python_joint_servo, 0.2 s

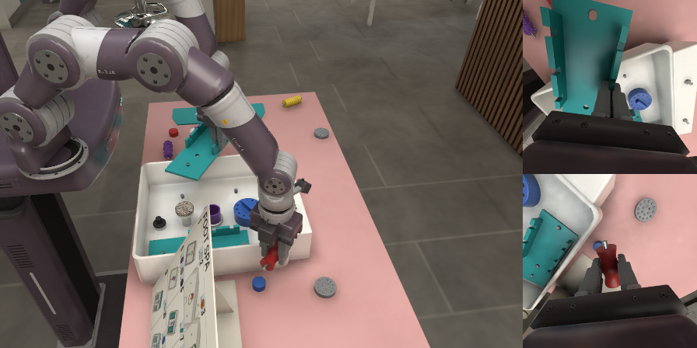R joints 18 41 34 72 0 34 109, 485 -328 921, 0 0 -100, 80 -60 0, 30. L joints -24 28 32 100 0 20 -96, 389 42 947, 0 0 -100, 86 -50 0, 8. Torso joints 799. Base. Camera 383 -887 1637, 10 75 -66, 99 -13 0
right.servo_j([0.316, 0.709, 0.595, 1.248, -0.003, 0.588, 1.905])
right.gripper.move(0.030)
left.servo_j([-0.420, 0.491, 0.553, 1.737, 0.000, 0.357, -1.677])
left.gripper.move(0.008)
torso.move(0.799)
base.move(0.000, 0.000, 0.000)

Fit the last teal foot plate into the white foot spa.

right.servo_j([0.307, 0.699, 0.601, 1.259, -0.002, 0.582, 1.873])
right.gripper.move(0.025)
left.servo_j([-0.455, 0.492, 0.555, 1.738, 0.007, 0.361, -1.779])
left.gripper.move(0.000)
